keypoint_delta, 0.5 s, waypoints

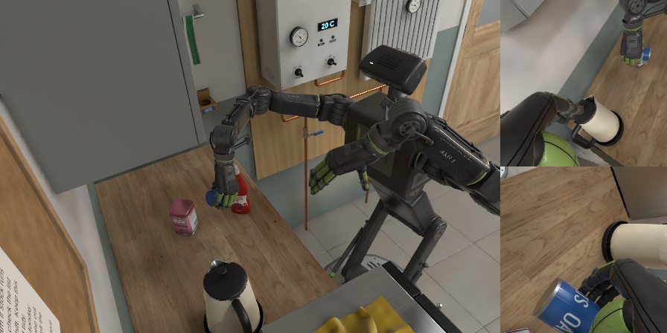R -183 872 943, -54 82 18, 48 47 -74, 47, tips 16 13 124, 21 75 126, 4 75 126, -12 75 121, -28 70 109. L 152 616 678, -6 100 2, 99 7 -13, 96, tips 15 12 123, 21 -106 124, 4 -106 125, -13 -107 122, -28 -104 102. Base. Camera 2002, -6 62 78, 100 9 0

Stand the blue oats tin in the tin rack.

R415454577487436548417429559t501533493i499480496m500490498r500496499l500500500 L500500501499500499499500499 B500500500
